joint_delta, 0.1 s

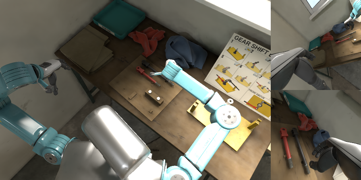R joints 118 33 -86 97 67 -82 64, 640 -131 919, -1 -1 -100, 100 1 -1, 20, tips 15 31 123, 23 65 125, 6 67 124. L joints 164 62 -77 114 112 -113 58, 378 276 1159, 0 0 -100, -100 0 0, 96, tips 15 12 123, 21 -106 124, 4 -106 125. Torso joints 129. Base. Camera 76 -144 1830, 43 16 -89, 24 -97 -5

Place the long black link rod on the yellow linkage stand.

R493358479360452435639498t500498501i500500500m500500501 L500501500500500501500500 B500500500
